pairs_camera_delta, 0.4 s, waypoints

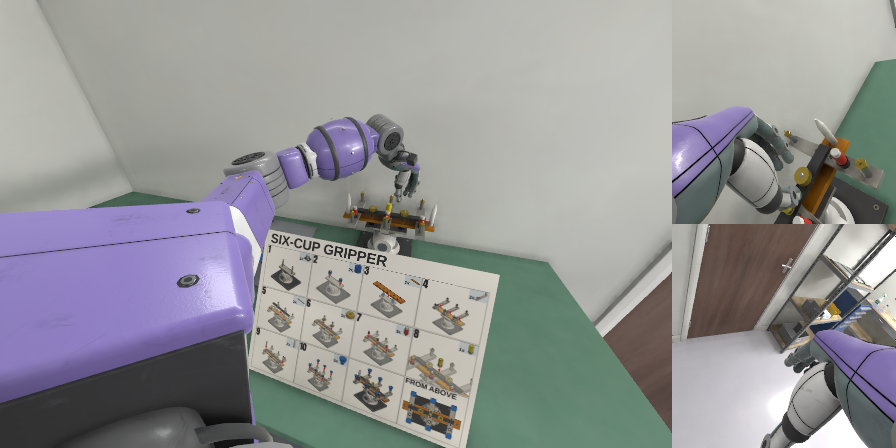R 461 216 -274, 0 85 52, 96 -15 25, 96, tips 15 -12 123, 21 106 124, 4 106 125, -13 107 122. L 200 -85 663, 4 78 62, -75 44 -50, 26, tips 15 -26 124, 24 -68 125, 6 -67 125, -10 -40 66. Base. Head 63 32. Camera 516, 0 -85 -52

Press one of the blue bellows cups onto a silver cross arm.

R: position x=+0 y=+0 z=+0 rotation rx=-0.1 ry=+0.0 rz=+0.0 thumb thumb_x=+0 thumb_y=+0 thumb_z=+0 | L: position x=-147 y=+30 z=+3 rotation rx=+9.3 ry=+8.6 rz=+9.3 grip=+1 thumb thumb_x=+0 thumb_y=+1 thumb_z=+1 index index_x=+0 index_y=-1 index_z=+0 middle middle_x=+0 middle_y=+0 middle_z=+0 ring ring_x=+0 ring_y=+0 ring_z=+0 | base forward=+0 left=+0 turn_left=+0.0 | head pan=-0.1 tilt=+0.0
